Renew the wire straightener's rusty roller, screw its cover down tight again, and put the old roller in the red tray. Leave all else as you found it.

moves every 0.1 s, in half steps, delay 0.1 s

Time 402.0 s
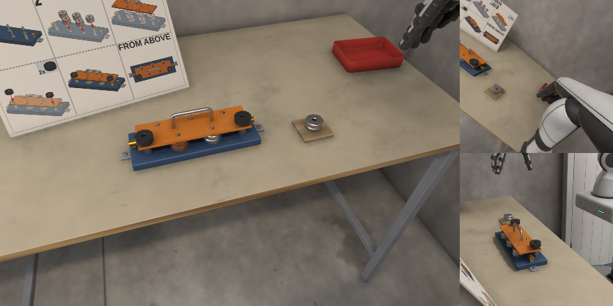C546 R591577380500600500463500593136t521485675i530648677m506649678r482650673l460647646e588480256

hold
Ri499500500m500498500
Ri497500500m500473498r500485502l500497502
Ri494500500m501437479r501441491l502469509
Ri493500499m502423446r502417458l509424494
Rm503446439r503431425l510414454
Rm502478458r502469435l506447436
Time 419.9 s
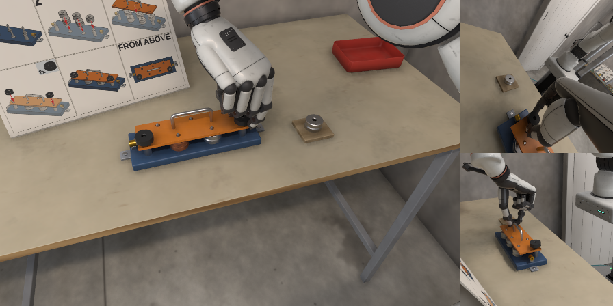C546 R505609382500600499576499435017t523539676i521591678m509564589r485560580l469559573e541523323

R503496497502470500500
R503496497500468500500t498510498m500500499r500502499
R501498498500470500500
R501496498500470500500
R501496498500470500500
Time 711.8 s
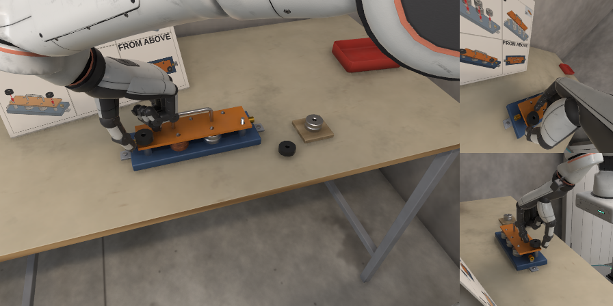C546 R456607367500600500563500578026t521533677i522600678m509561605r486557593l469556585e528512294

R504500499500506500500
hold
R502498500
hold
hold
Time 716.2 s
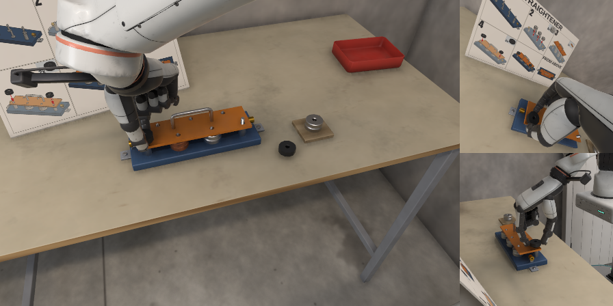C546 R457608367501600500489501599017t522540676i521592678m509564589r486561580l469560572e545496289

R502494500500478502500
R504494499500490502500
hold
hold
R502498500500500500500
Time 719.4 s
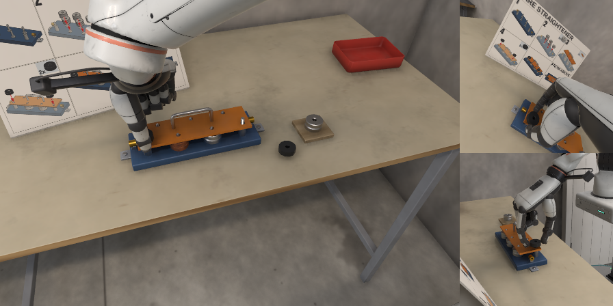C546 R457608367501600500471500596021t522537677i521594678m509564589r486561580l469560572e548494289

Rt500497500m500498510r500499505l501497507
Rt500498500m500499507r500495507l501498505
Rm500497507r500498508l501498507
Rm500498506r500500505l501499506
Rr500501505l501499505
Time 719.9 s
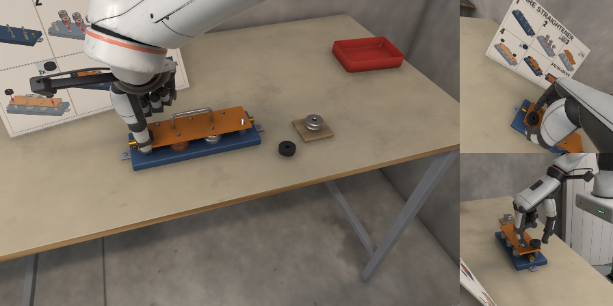C546 R457608367501600500471500596026t522534677i521600678m509561599r486557588l469556580e548494289

hold
Rm500501502r500500503l500500501
Rm500501502r500499502l500500501
Rm500501502
Rm500501502
Rm500501502
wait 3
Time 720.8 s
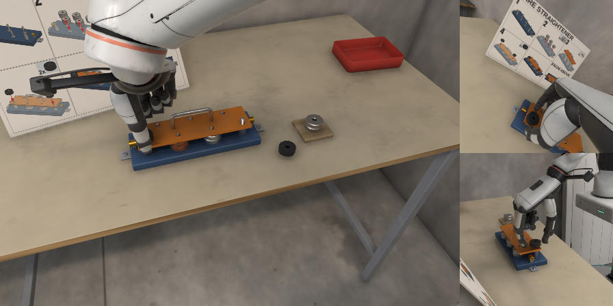C546 R457608367501600500471500596026t522533677i521600679m509561605r486557594l469556585e548494289

R504498499500506500500
R504498499500520500500
R501496498500532500500
R500496498500536500500
R501500498500536500500
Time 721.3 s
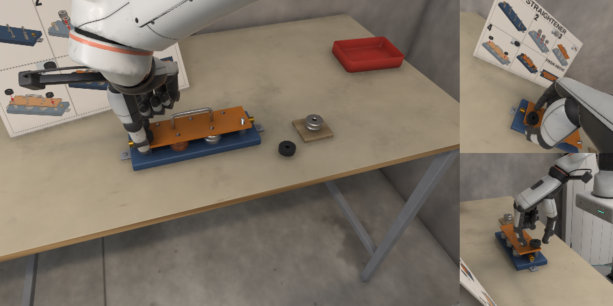C546 R457607367501600500485500599026t522533677i521600679m509561605r486557594l470556585e546495289

R502500500500536500500
R501498498500536500500
R501498498501532498500
R502498500500534498500
R500498500500534500500
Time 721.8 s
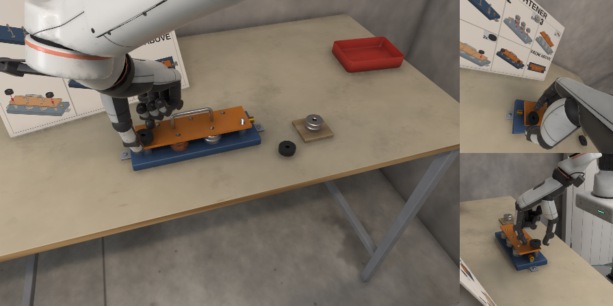C546 R457607367500600500521500598026t522533677i521600679m509561605r486557594l470556585e539500290

R500498498500532500500
R501500498500532498500
R502500500500532498500
R502500500500532500500
R502498500500532500500
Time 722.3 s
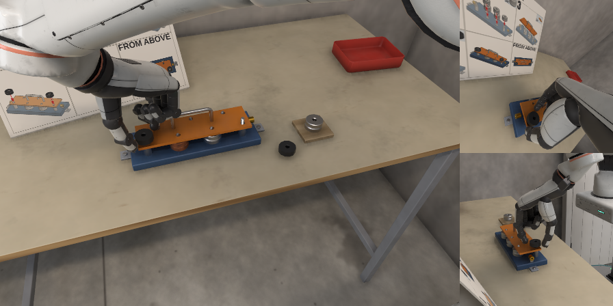C546 R456608367500600500551500586026t522533677i521600679m509561605r486557594l470556585e532507293

R504498499500532498500
R504500499500528498500
R502500500500516500500
hold
hold
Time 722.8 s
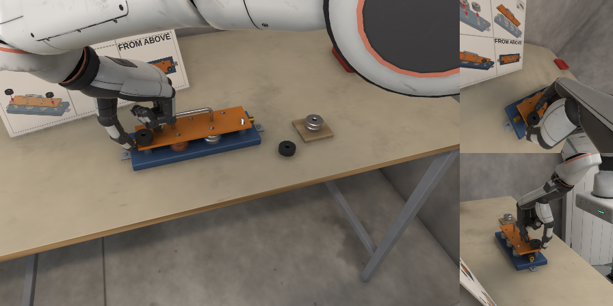C546 R456608367500600500569500573026t522533677i521600679m509561605r486557594l470556585e526515295

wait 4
Rt500503500i500495499
Rt500505500i500493499
Ri500494500
Rt500504500i500496500
Rt500504500i500496500
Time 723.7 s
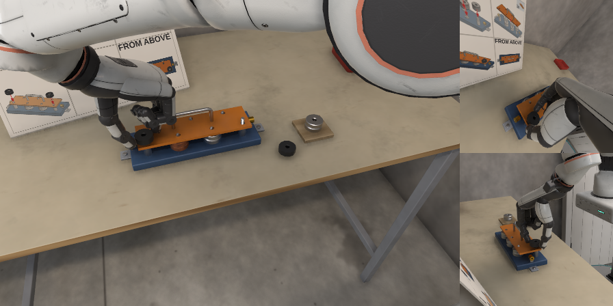C546 R456608367500600500569500573019t522538677i522595678m509561605r486557594l470556585e526515296

Rt499500500i500495500
Rt499500500i500499500
R504498499t500504499i500496499m500500499r500500499l501500499
Rt501509498i501492498m500500495r500500496l501500496
Rt501510497i501491497
Rt500510498m500500495r500500496l501501496
Rt500510498i501490498m500500495r500500496l501501496
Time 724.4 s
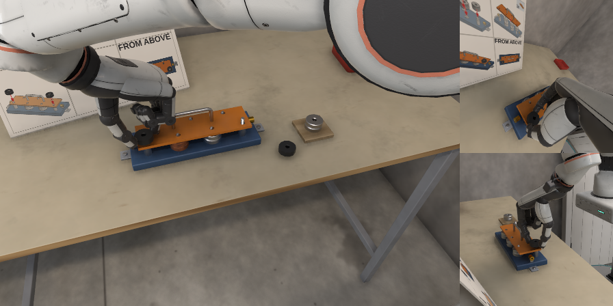C546 R456608367500600500569500573016t522540676i522591678m509562601r486557590l470556581e526515295

Rr500500496
Rm500500496r500501496l500501497
Rm500500496r500501496l500501497
hold
Rm500500496r499501496l500501497
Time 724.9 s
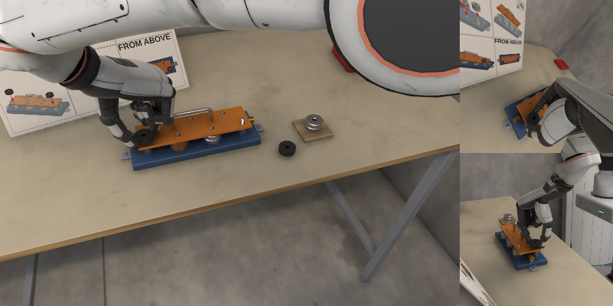C546 R456608367500600500569500573016t521540676i522591678m509562595r486558584l470558576e526515295

hold
Rm500501497r499502498l500501498
R502498500500492500500
R502496500500478500500m500502498r500502499l500501499
R504496499500470500500
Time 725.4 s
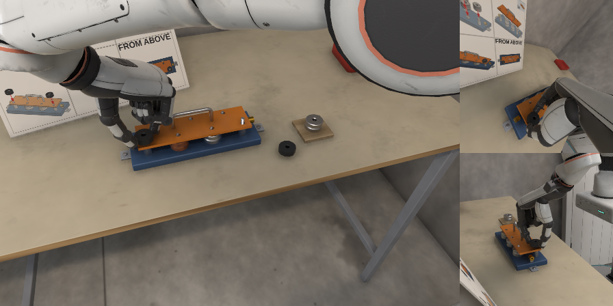C546 R456608368500600500567500574016t521540676i522591678m510563590r486559580l469559573e527514295

R504496499500468500500
R501496498500468502500
R501496498500468502500
R504496499500468500500
R502496500500468500500
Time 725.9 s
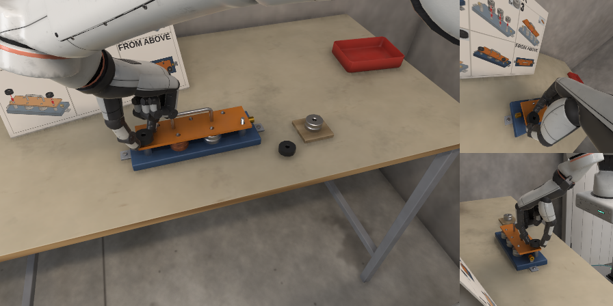C546 R456608367501600500542500591017t522540676i522591678m510564589r486560580l469560572e533506292

R502496500500466502500
R504496499500466502500
R504496499500466502500
R502496500500466502500
R504496499499466502500
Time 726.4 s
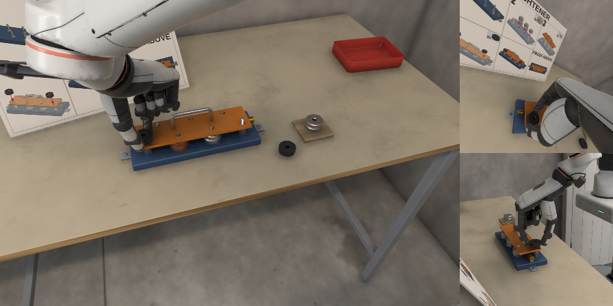C546 R456608367501600500511500599017t522540676i522591678m510564589r486560580l469560572e540500290

R504496499499466502500
R501496498500466502500
R501496498500466500500
R504496499500470500500
R504496499500482502500
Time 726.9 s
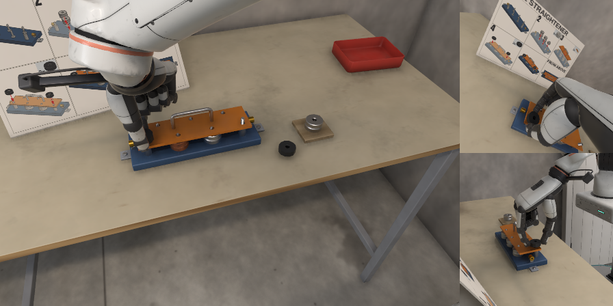C546 R456608367502600500479500598017t522540676i521592678m510564589r486560580l469560572e546495289

Rt498510498r499501499
hold
hold
R502498500500500500500
hold
R502496500
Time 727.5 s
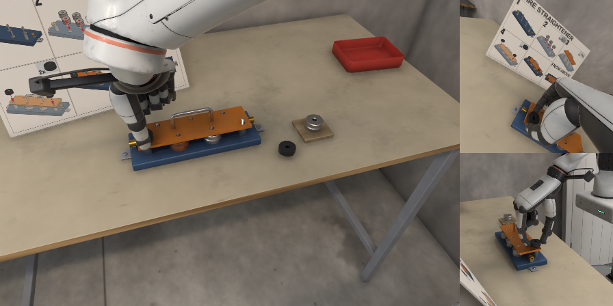C546 R457608367501600500471500596017t522540677i521592678m510564589r485561579l469560572e548494289

hold
R504494499
hold
R502498500
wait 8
Rt500510497
hold
hold
hold
hold
hold
hold
hold
Rt500506499i501494498
Rt500501500i500499500
Rt500499500i500501500
Rt500499500i500502500
Rt500498500i500502500
Rt500498500i500502500
Rt500494500i500507500m500498504r500498503l501498503
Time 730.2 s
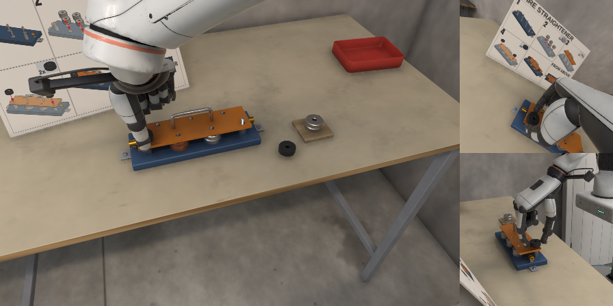C546 R456607367501600500471500596020t522537677i521594678m510564589r485561579l469560572e548494289

Rt500495500i500506500m500498508r500499505l500498504
Rt500498500m499499508r501496507l501497508
Rm499500509r500498508l500499505
Rm499500508r500499506l500500504
Ri500499500m500500507r500501505l501500502
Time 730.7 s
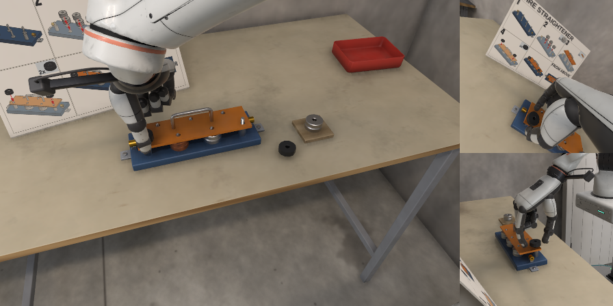C546 R456607367501600500471500596027t522533677i522601679m509562600r486557589l469557580e548494289

Rm500500503r500500503l501500502
Rm500500502r500500503l501500502
Rl500500502
hold
R502498500500506500500l501499501
R502498500500520500500l501499501
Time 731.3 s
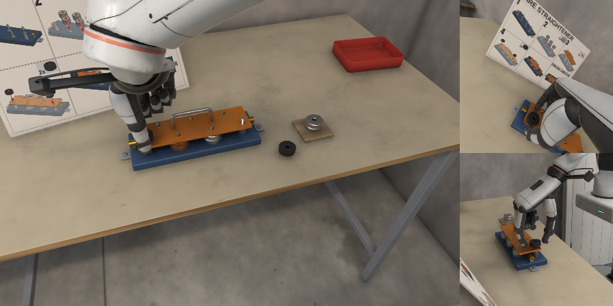C546 R456607367501600500471500596026t522533677i522600679m509561605r486557593l469557583e548494289

R501498498500530500500
R503498497500534500500
R504500499500534500500
R502498500502534500500
R501498498501534498500
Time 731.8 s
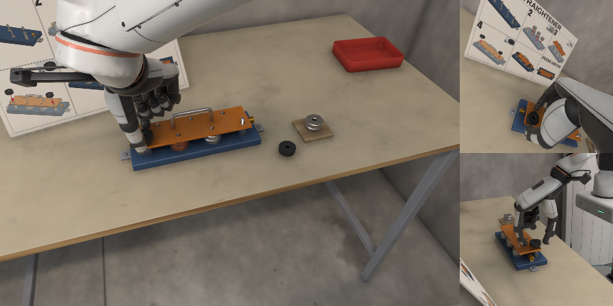C546 R457607367500600500497500600026t522533677i522600679m509561605r486557594l470556584e544497289

R501498498500534498500
R502500500500534500500
R502500500500532500500
R501498498500532498500
R501498498500532498500
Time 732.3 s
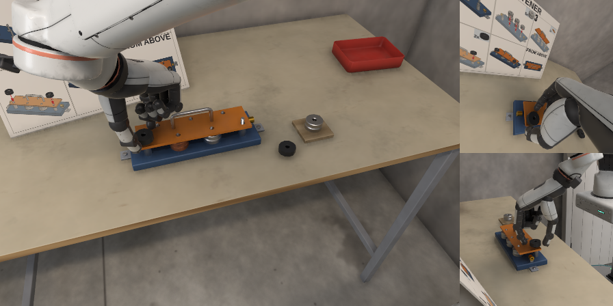C546 R456607367500600500529500596026t522533677i522600679m509561605r486557594l470556584e537503291

R501498498500532500500
R502498500500532500500
R502500500500532498500
R502500500500532498500
R504500499500530500500
